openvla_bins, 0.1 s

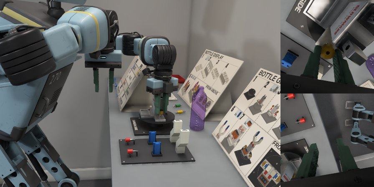R -117 -18 849, -4 93 36, -100 -1 -7, 33. L 79 61 989, -3 96 28, 85 -12 51, 22. Base. Camera 425, 3 -96 -28

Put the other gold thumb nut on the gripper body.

128 128 128 128 128 128 78 128 130 129 128 128 128 0 128 128 128
